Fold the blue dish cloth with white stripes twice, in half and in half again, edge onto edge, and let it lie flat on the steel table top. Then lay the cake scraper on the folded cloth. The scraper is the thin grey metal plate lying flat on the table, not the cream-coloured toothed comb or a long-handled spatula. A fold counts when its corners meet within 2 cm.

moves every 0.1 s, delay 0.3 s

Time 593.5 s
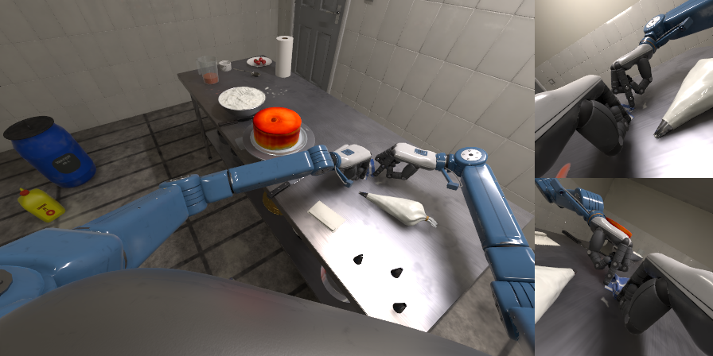C548 R614658398453586520431450553000t530562614i525565676m509562605r486557594l468555585e638627268 L596659394546588511428544447000t530437614i525432677m508438605r486443594l469445584e438623342

L499501499
Ri499503501
L499500499
Ri498503501
Ri498504501
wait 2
Ri498504501
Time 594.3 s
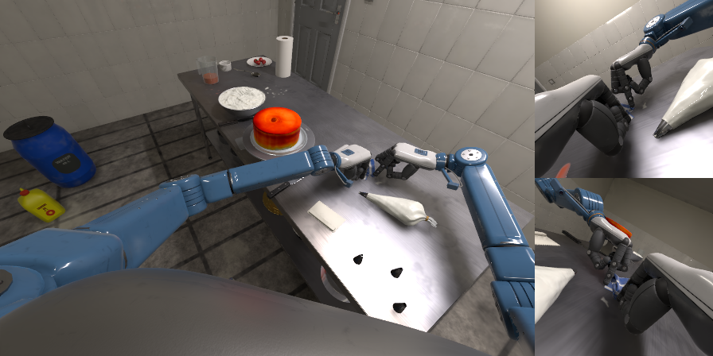C548 R614658398453586520431450553000t530562614i525567676m509562605r486557594l468555585e638627269 L596659394546588511428544447000t530437614i524432677m508438605r486443594l469445584e438623342

hold
Li500500499
Ri498504501
hold
Li500502500
L500500500i500502500
L503500501i501505498
Ri498504501 L505500501i501505498
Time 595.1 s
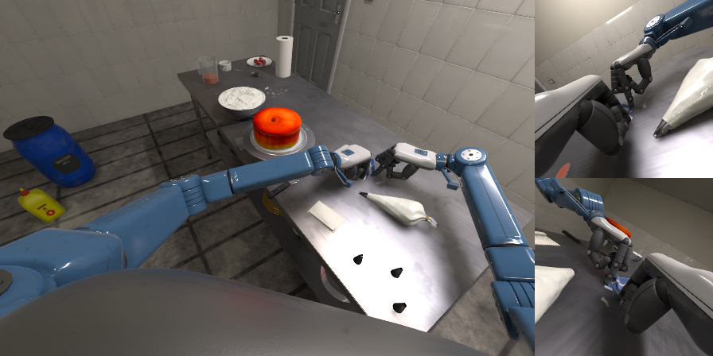C548 R614658398453586520431450553000t530562614i524568677m509562605r486557594l468555585e638627268 L596659394546588511428544447000t530437614i524432676m508438605r486443594l469445584e438623342

L506500501i501506498
L506500502i501506498
L506500502
R498500500i498502501 L504500501i500500499
L502500501i499498500
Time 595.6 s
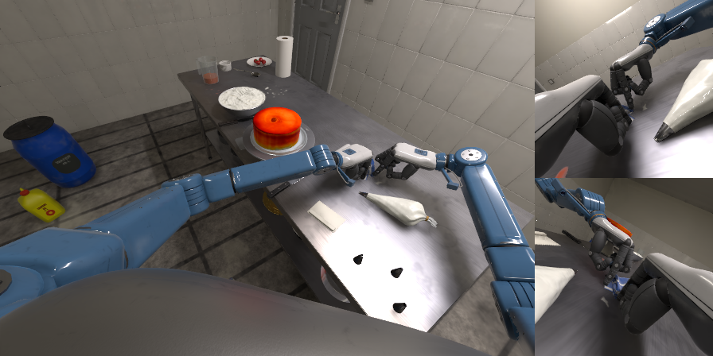C548 R614658398453586520431450553000t530562614i524569677m509562605r486557594l468555585e638627268 L598659395546588510428544447000t530437614i526438674m508438605r486443594l469445584e441623342

Ri499501500 Li499497501
R499500499i499500500 L499500500
Ri499498500 Li500500501
Li500501500
R498500499500500501500
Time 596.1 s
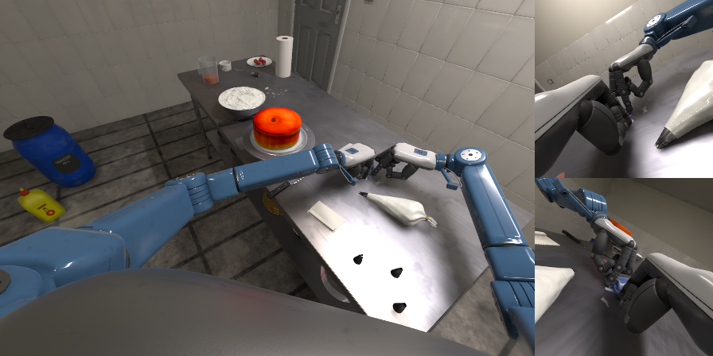C548 R613658399453586520431450553000t530562614i524571678m509562605r486557594l468555585e637627269 L601659395546588510428544447000t530437614i526440673m508438605r486443594l469445584e443622343

R498500498500500502500i499498499 Li500500499
R498501496499500503500
R498501496499501504500i499499500 Li500503499
R497501496499501504500 Li501504499
R497501496499500504500 Li501505498
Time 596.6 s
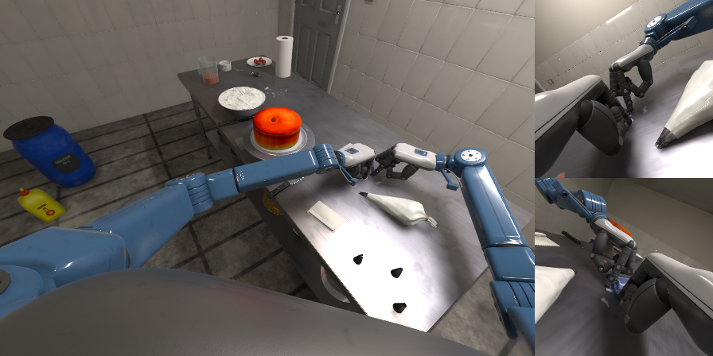C548 R613658398452585520432449553000t530562614i524569677m509562605r486557594l468555585e637627268 L600659395546588510428544447000t530437614i526439674m508438605r486443594l469445584e443622343

R497500496499500504500
R497500496499500504500
R497501496499500504500 Li500501500
R497501496499501504500i500498499
Li499500500
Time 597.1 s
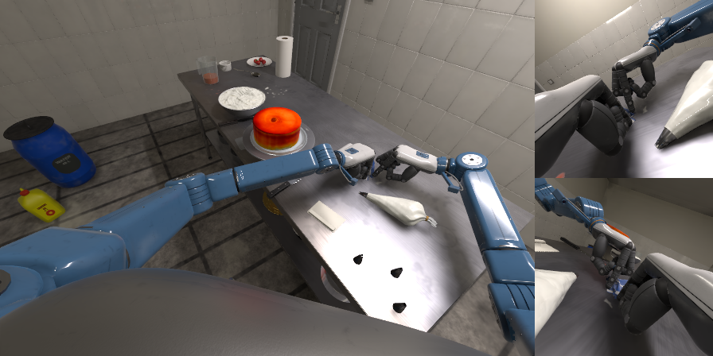C548 R613658397446582519436445554000t530562614i524569677m509562605r486557594l468555585e636629267 L600659395546588511428544447000t530437614i526442673m508438605r486443594l469445584e443622343

R497500498500500501500 Li500500499
Ri500496499 Li500499500
Ri500495499 Li499496501
Ri500498499
R497500498
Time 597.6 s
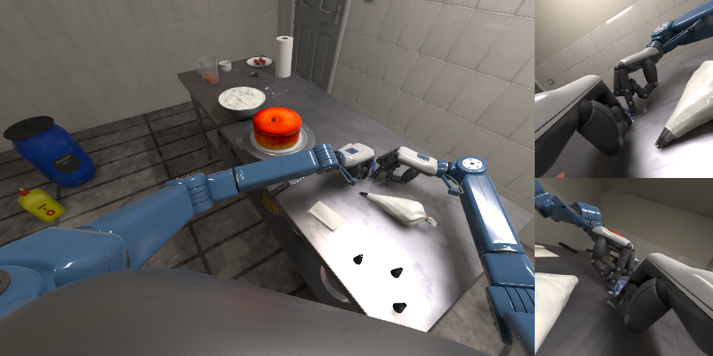C548 R612658396442579519440443555000t530562614i524569677m509562605r486557594l468555585e636630267 L600659395546588510428544447000t530438614i526441673m508438605r486443594l469445584e443622343

R496500498 Li499500500
R494500498i500496499 Li500501500
R493499497i500495498 Li500503499
R493499497i500497498 Li500503499
R493499497i500498499 Li500503499
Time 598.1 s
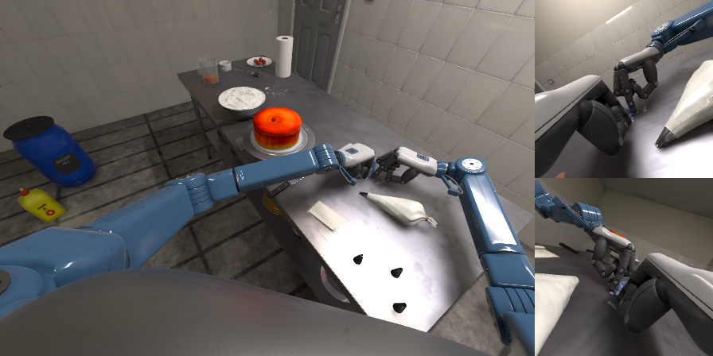C548 R611658395442579519440443555000t530562614i524568676m509562605r486557594l468555585e635630266 L600659395546588510428544447000t530437614i526438674m508438605r486443594l469445584e443622343

R494500498i500498499 Li500503499
Ri500497499
Ri500496498
Ri500495498
Ri501494498 Li500501499
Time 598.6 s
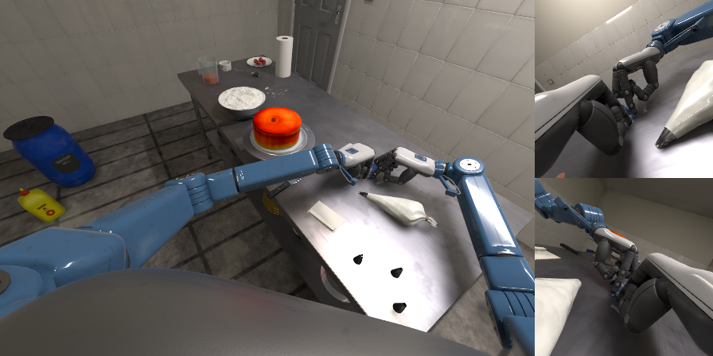C548 R609658394442579519439443555000t530562614i525565675m509562605r486557594l468555585e635631265 L600659395546588511428544447000t530437614i526440674m508438605r486443594l469445584e443622343

Ri501494498 L498498498
Ri501494497 L496496496
L493490494
Ri501494497 L491482493i499494503
Ri500496498 L488477496i498491504
L482475501500498502500
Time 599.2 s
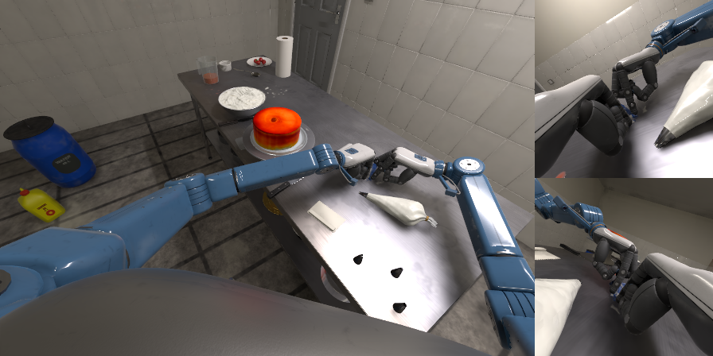C548 R609658395442579519440442555000t530562614i526561674m509562605r486557594l468555585e635632265 L600659395546588511428544447000t530437614i526441673m508438605r486443594l469445584e442622342

L475477507500495505500
Ri501496498 L469481513499492507500
L469487515499492507500e489487508
Ri501495498 L473491515500493506500e491487508
L482493509500495505500e496491506
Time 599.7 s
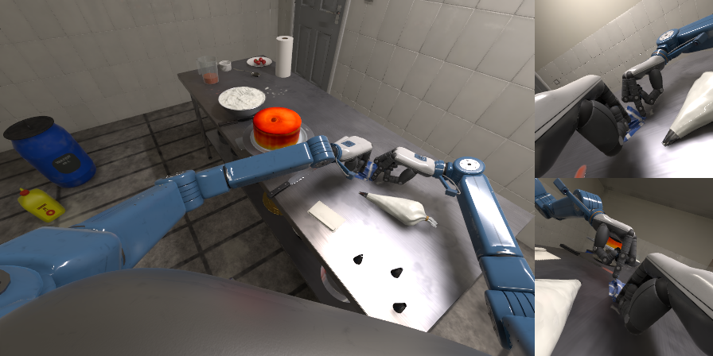C548 R609658395442579519440442555000t530562614i526560673m509562605r486557594l468555585e635632265 L592648395543589513429543444000t530437614i525433676m508438605r486443594l469445584e435620344

L491496504
hold
hold
hold
Ri500497498 L503502496500497499500
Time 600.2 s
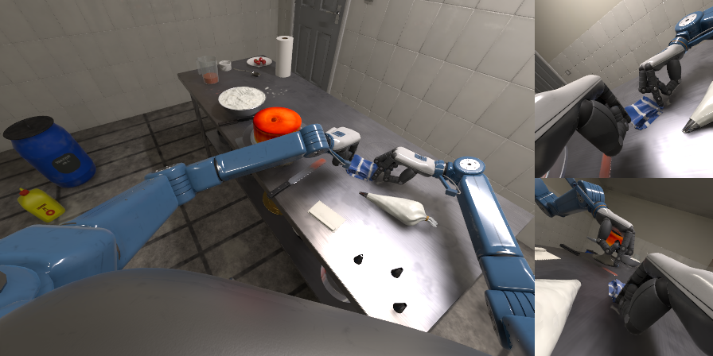C548 R609658395442579519439442555000t530562614i526558673m509562605r486557594l468555585e635631265 L580644401534593516432536436000t530437614i525433676m508438605r486443594l469445584e431616346

L507504493501493498500
L510506490502490497500
Ri500497499 L511506489502489497500
L511508489502489497500
Ri500496498 L512508489502489497500
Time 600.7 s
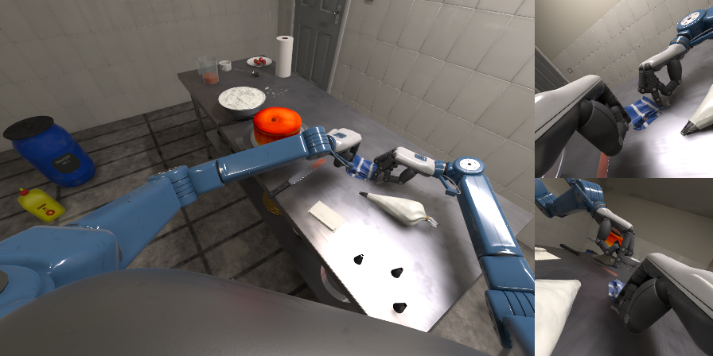C548 R609658395442579519439443555000t530562614i526559673m509562605r486557594l468555585e635631265 L582645400534592518435537433000t530437614i525433677m508438605r486443594l469445584e433619345

R498501499 L510512490502490497500
L509515491502492498500
L505518495502495499500e511512488
L502519499e505507493
L499516500e502504495
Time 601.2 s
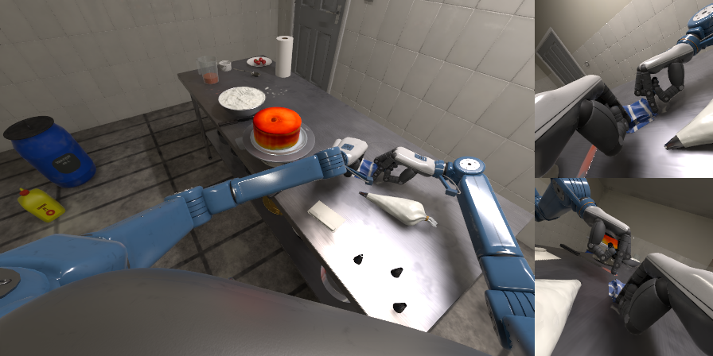C548 R609658395442579519439442555000t530562614i526558673m509562605r486557594l468555585e635631265 L588650395535590526451542423000t530437614i525433677m508438605r486443594l469445584e442631335

L499512500e502503496
L499505500
hold
Li500499500
Ri500496498
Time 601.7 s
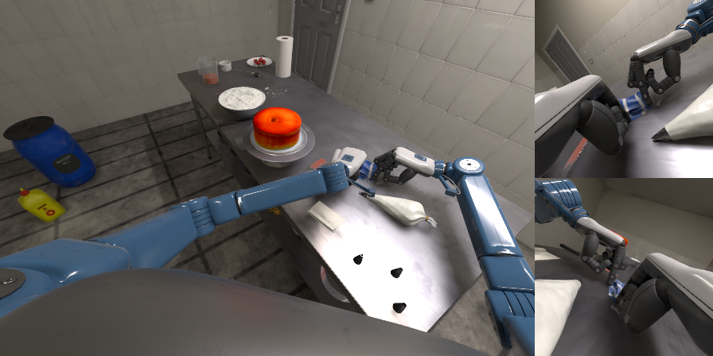C548 R609658395442579519439443555000t530562614i526558672m509562605r486557594l468555585e635632265 L589659395535589529455543422000t530437614i525433677m508438605r486443594l469445584e445636331

hold
Ri501496498 L499500500i500503500
hold
L499501499i500501500
Ri500496498 Li500499500
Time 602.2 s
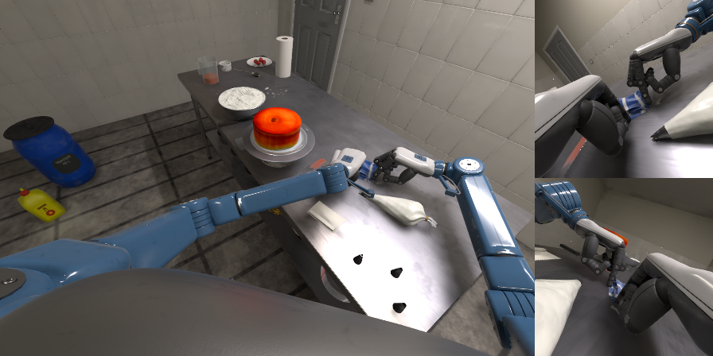C548 R609658395442579519439442555000t530562614i526558672m509562605r486557594l468555585e635632265 L590659395535589529455543422000t530437614i524432677m508438605r486443594l469445584e445636331

L499501499i500498500
Li500499500
Ri501496498
Li500504499
Li500502500
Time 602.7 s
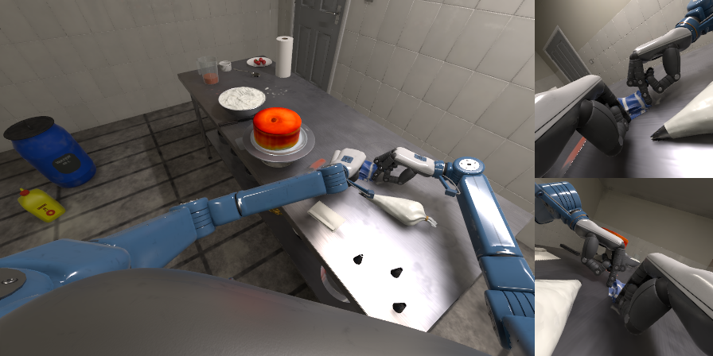C548 R609658395442579519439442555000t530562614i526558672m509562605r486557594l468555585e635632265 L590660395535589530455544422000t530437614i525432676m508438605r486443594l469445584e445636331

Ri500496498
hold
Ri501496498 L501501499
L504501499i500499500
L505501498
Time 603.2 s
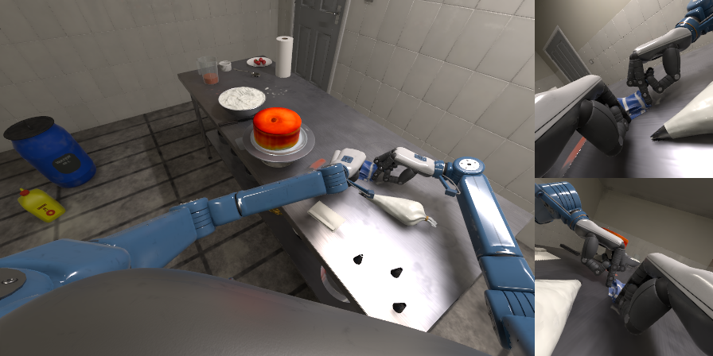C548 R609658395442579519439442555000t530562614i526557672m509562605r486557594l468555585e635632265 L590660395535589530455544422000t530437614i525433676m508438605r486443594l469445584e445636331

L505501498
L504500498
L504500498i499497501
hold
Li499496501
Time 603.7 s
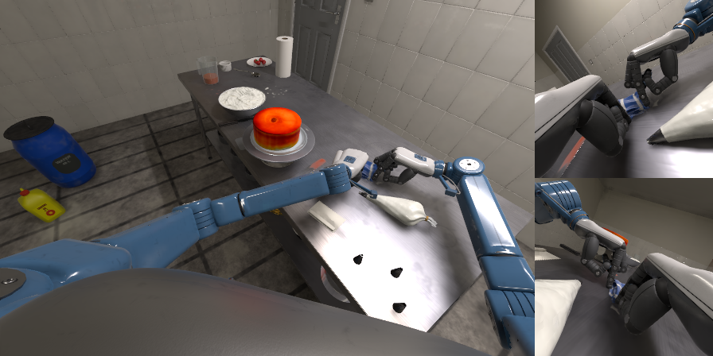C548 R609658395442579519439443555000t530562614i527557672m509562605r486557594l468555585e635632265 L592660394535589530455544422000t530438614i525435676m508438605r486443594l469445584e447636330

Ri500496498 Li499496501
hold
R499498499 Li499495501
R499496499
R499493500 Li499494502
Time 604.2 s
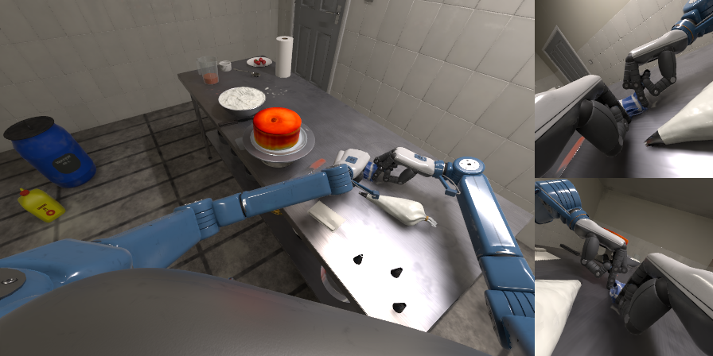C548 R609658395442579519439443555000t530562614i527556672m509562605r486557594l468555585e635632265 L593660394535589530455544422000t530438614i525434676m508438605r486443594l469445584e448636330

R502487500500500498500i499499500
R505482500501499496500i497509505
R508479499502499494500i497512506
R510479499502499492500i498510504
R510480500501499492500 Li500501500
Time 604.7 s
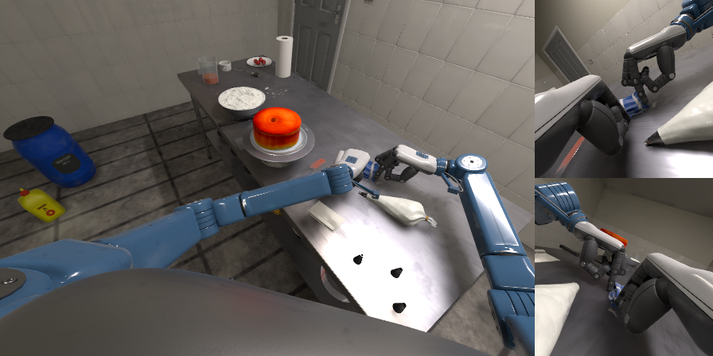C548 R610655395443580519438444555000t530562614i527555671m509562605r486557594l468555585e636631265 L593660394535589529455543422000t530437614i524429678m508438605r486443594l469445584e448636330

R507484500501499494500 Li500502499
R503491499 L499500500
R501495499500500499500
Li500502500
Li500503499
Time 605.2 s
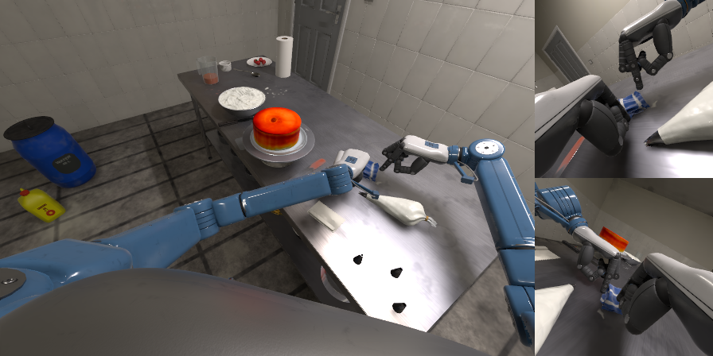C548 R615646395453586520431450553000t530562614i525566676m509562605r486557594l468555585e641625265 L593660394535589530455544422000t530437614i524429678m508438605r486443594l469445584e448636330

R499499500 L499499499
R503498504500500499500 L497496497i500503499
R507497508500500498500 L494490495i501506498
R510496513499500497500 L491480496i501504499
R513495516498500497500 L489472500499501500500i500500501
R515494519498500497500 L484472509499505502500
